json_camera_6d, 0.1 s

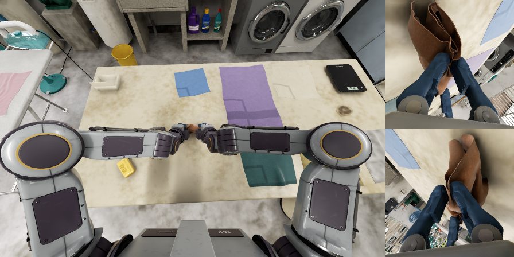R 39 -2 593, -25 -29 92, 2 95 30, 3. L -42 -1 593, 23 -30 93, -1 -95 -30, 3. Base. Head 0 69. Camera 1481, 0 -36 -93
{"right": {"position": [0.039, -0.002, 0.593], "rotation": [0.967, -0.092, 0.236, 0.017, 0.954, 0.299], "gripper": 0.003}, "left": {"position": [-0.042, -0.001, 0.593], "rotation": [-0.974, -0.057, 0.218, -0.012, -0.953, -0.304], "gripper": 0.003}, "base": [0.000, 0.000, 0.000], "head": [0.002, 1.200]}

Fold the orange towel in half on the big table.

{"right": {"position": [0.038, -0.049, 0.580], "rotation": [0.967, -0.079, 0.240, 0.018, 0.968, 0.249], "gripper": 0.005}, "left": {"position": [-0.043, -0.047, 0.579], "rotation": [-0.974, -0.046, 0.221, -0.012, -0.967, -0.254], "gripper": 0.000}, "base": [0.000, 0.000, 0.000], "head": [0.003, 1.200]}
